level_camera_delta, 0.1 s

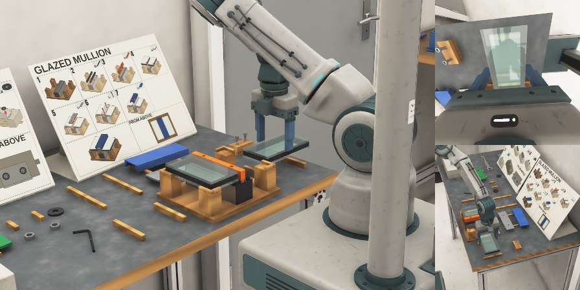R 117 629 1621, 0 100 0, 69 0 -73, 80. Base. Camera 1558, -1 36 93, 100 3 0

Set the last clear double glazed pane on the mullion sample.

R501465502500500500490 B500500500
